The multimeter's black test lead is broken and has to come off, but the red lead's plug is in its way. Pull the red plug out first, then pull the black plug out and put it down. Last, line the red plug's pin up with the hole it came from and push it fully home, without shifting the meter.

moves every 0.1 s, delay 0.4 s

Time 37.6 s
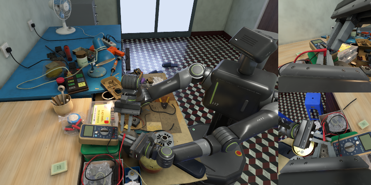C539 R491659377489584446401495511020e512671447 L484665374412502548548515587007e603666371

R491501507502500503497 L501501503499499497500
R491502507503501503500 L501501504498499497500
R492502506503501503500 L501501504498499497500
R493502505502500503500 L501501504498499497500
R494502505502500503500 L501501503498499497500
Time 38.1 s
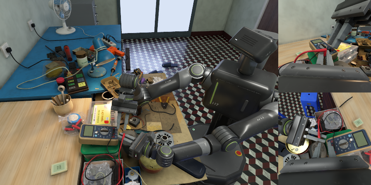C539 R485660380484585450401489512020e511670450 L483666375412504547547515587007e602664372

R495503505502501503500 L501501503498499497500
R495504503502501503500 L502502503499499497500
R495505502502500502500 L502501504499499498500
R496505502502500502500 L501500504498499498500
R497504503 L502499503498500498500
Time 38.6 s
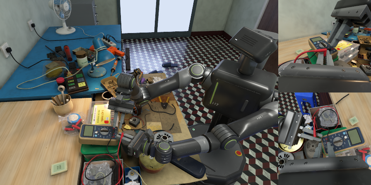C539 R481662384480586454402483512017e511671451 L482667376412511545547515587007e601662373

R498503502501500502500 L503500503499500498500
hold
R501500500
hold
hold
